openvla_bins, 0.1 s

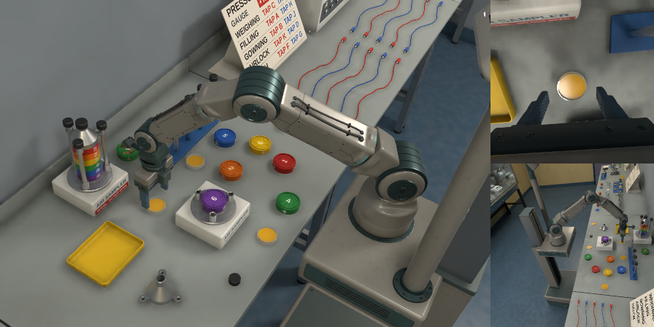R -248 85 1574, -8 70 71, 52 -58 63, 74. Base. Camera 1249, 8 -70 -71

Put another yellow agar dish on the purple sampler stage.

128 130 130 128 128 128 171 128 128 128
